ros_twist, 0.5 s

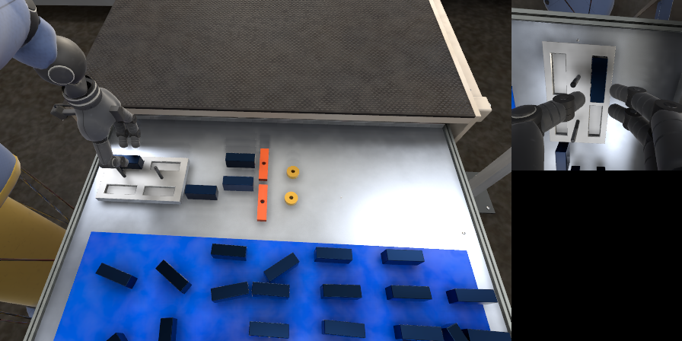R 447 227 86, -1 1 -100, -15 99 1, 32, tips 0 -27 176, 15 27 178, -15 27 178. Base. Camera 848 -98 670, -12 49 -86, 98 20 -3

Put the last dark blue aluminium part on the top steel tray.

twist: {linear: {x: 0.001, y: 0.001, z: -0.067}, angular: {x: 0.00, y: 0.00, z: 0.00}}
gripper: {position: 0.024}
thumb: {thumb_x: 0.000, thumb_y: 0.002, thumb_z: 0.005}
index: {index_x: 0.000, index_y: 0.006, index_z: 0.003}
middle: {middle_x: 0.000, middle_y: 0.006, middle_z: 0.002}
cmd_vel: {linear: {x: 0.000, y: 0.000}, angular: {z: 0.000}}
